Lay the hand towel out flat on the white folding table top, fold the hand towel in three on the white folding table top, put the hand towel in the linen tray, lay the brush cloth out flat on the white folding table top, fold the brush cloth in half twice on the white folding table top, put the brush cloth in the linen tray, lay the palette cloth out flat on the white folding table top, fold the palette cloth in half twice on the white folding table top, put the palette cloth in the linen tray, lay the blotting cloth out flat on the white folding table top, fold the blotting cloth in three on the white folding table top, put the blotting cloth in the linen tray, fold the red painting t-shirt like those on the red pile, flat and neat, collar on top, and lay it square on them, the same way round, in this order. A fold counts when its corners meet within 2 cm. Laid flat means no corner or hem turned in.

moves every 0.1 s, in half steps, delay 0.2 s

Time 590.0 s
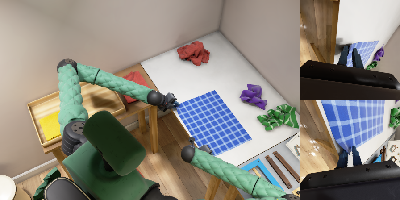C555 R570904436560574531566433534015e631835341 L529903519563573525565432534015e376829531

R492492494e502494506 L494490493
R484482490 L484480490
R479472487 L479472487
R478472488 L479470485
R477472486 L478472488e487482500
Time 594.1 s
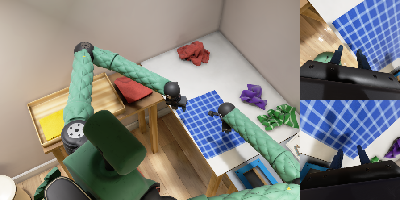C555 R593883467518598512514485598044e636802348 L531884498525597508591480463043e403806540

R519506542493476506500 L515504468501532510500
R518506545493478506500 L516504470501532510500
R516506545493478506505 L518504470501530510500
R517508543493478506503 L519504471501530510503
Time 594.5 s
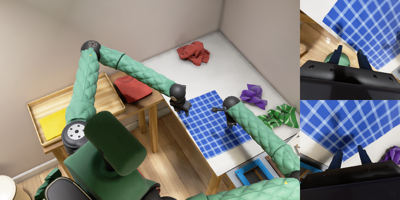C555 R598885476512599510498491600045e634802354 L535885492519598503581487443045e412805540

R519508542495478506500 L517504472502532512500
R521508542495478504500 L517506472502532512504
R517506543493476504500 L518504470501532510500
R518506545493476506500e478514559 L516504470501530510500
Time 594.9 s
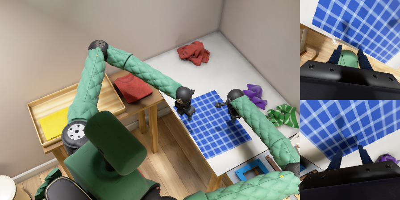C555 R602887486506600506482495598048e632804363 L539887486511599500566493426048e423804540

R518506545493478506500 L514504471501530510500
R516504539495480504500 L514504471501528510500e556496492
R507502525497486503505 L509502481500520506504
hold
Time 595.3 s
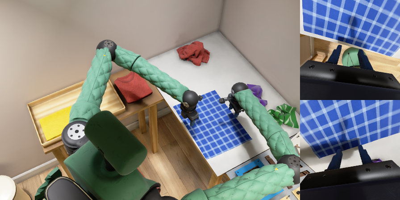C555 R606889496501600502465499594048e628805372 L543889481503600499548498412049e433804539

L497498497500500500497
R499494498502500499497
R499496498
hold
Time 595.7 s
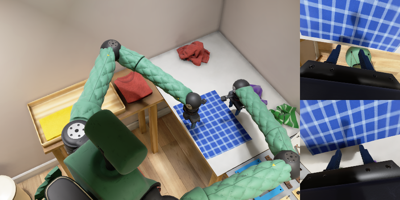C555 R607890499500600500460500591053e627806376 L544889478500600499540499409050e437802538

hold
hold
hold
R497530511 L510532484
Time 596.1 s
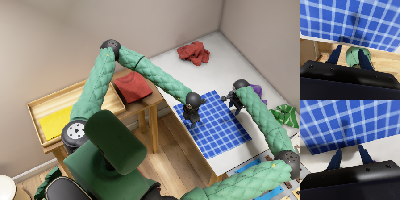C555 R607890499500600500459499591050e627806376 L544889478500600499541499409050e437802538

R494560521 L517564474
R494568516 L515568481
R499546504 L507548494
R499520498499500498500 L501522498
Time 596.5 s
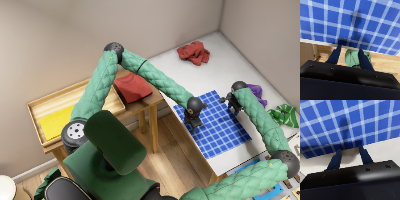C555 R607898502500600500460500591050e625810379 L546898475500600499541499409050e441807537

L497506497
R497496497
hold
hold
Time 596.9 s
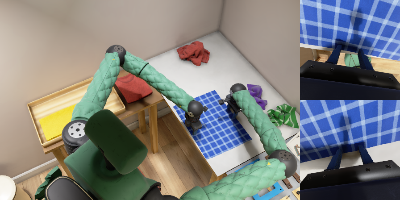C555 R607903502500600500460500591050e624813380 L547903475500600499541499409050e443811537

hold
hold
L499498498
hold
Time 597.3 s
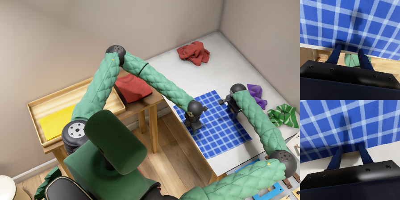C555 R607903502500600500460500591050e624814380 L547903475500600499541499409050e443811537

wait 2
R499502498 L498504501
R499508498 L496508501
R498512499 L496510501
R498510501 L496510501
hold
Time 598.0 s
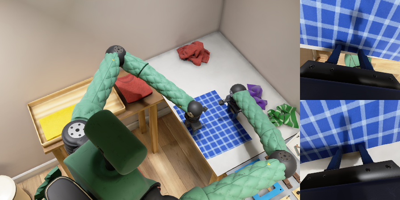C555 R607904502500600500460500591050e624814380 L546904475500600499541499409050e442811537

hold
hold
hold
hold
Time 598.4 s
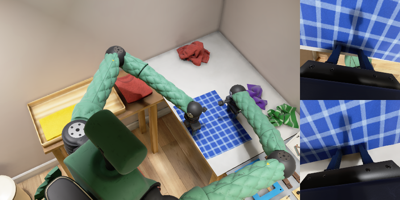C555 R607906502500600500460500591050e624815381 L546906476500600499541499409050e442812536

L499496496
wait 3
R499498498 L499500498
R499502498 L499502498
R499504498 L498502499
R498504499 L498502499
L499504498
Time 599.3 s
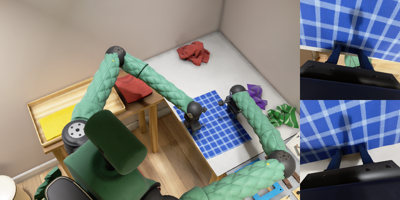C555 R607906502500600500460500591050e624815381 L546906476500600499541499409050e442812536

L499506498
R499504498 L499504498
hold
hold
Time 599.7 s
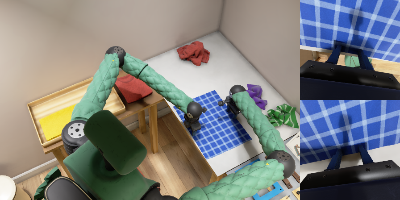C555 R607906502501600500460500591050e623816381 L546906476501600500541499409050e442813536

hold
R498504499500500500494 L499504498500500500494
L499502498
hold
R499502496
R499502496500500500494 L498502499500500500494
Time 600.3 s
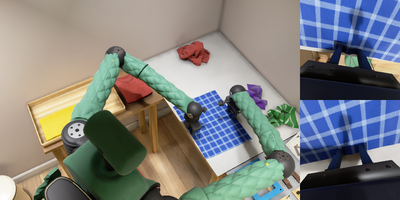C555 R607906502500600500460500591045e623816381 L546906476500600500541499409044e443813536

hold
hold
hold
R499504496500500500494 L499504496500500500495
hold
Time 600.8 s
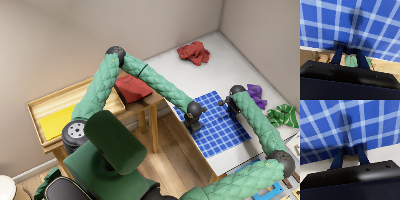C555 R607906502500600500460500591039e623816381 L546906476501600499541499409038e442813536

R499502498
L498502499
R497504497500500500495 L498502499500500500494
hold
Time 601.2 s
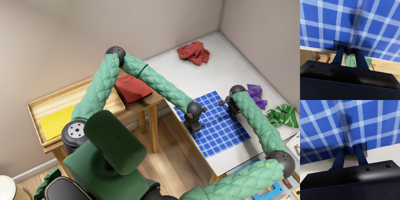C555 R607906502500600500460500591033e623816381 L546906476501600500541499409033e442813536

hold
R499502498 L499504496
R499502496500500500494 L499504496500500500494
hold
R497504497 L498502499
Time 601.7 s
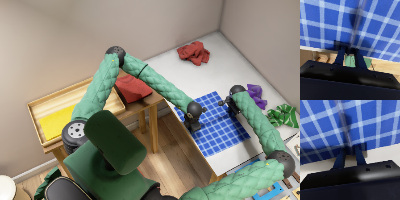C555 R607906502500600500460500591028e623816381 L546906476501600500541499409027e442813536

hold
R498504499500500500494 L499504498500500500495
R498502499
hold
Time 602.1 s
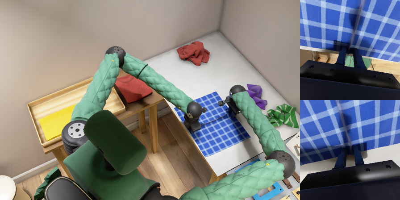C555 R607906502500600500460500591017e624816381 L546906476501600500541499409017e442813536

L498502499
R499504496500500500494 L498502499500500500494
hold
L499504498
hold
